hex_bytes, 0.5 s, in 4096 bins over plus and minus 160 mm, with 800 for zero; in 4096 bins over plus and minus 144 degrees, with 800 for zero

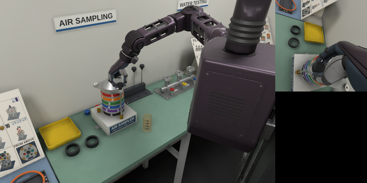R -69 458 765, 18 98 0, -98 18 2, 22, tips 13 22 104, 20 57 105, 5 57 105, -8 34 48, -18 34 43. Base. Camera 1487, 1 54 84, 100 -1 0

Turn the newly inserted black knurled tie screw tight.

7F88097FC7FA81A8949F67F472383180F87D81380388081E8027F68047FC7F27FF800800800
